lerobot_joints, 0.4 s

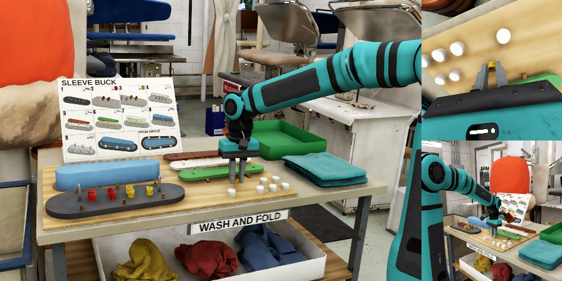R joints 10 -4 118 0 66 26, 578 -87 36, 0 0 -100, 58 81 0, 17. Base. Camera -37 863 490, 58 -76 -29, -79 -61 4
{"j1.pos": 9.6, "j2.pos": -4.4, "j3.pos": 117.6, "j4.pos": 0.2, "j5.pos": 66.4, "j6.pos": 25.7, "grip.pos": 15, "forward.pos": 0.0, "left.pos": 0.0, "turn_left.pos": 0.0}

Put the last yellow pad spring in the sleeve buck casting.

{"j1.pos": 2.3, "j2.pos": -2.7, "j3.pos": 108.8, "j4.pos": 0.0, "j5.pos": 73.7, "j6.pos": 27.4, "grip.pos": 8, "forward.pos": 0.0, "left.pos": 0.0, "turn_left.pos": 0.0}
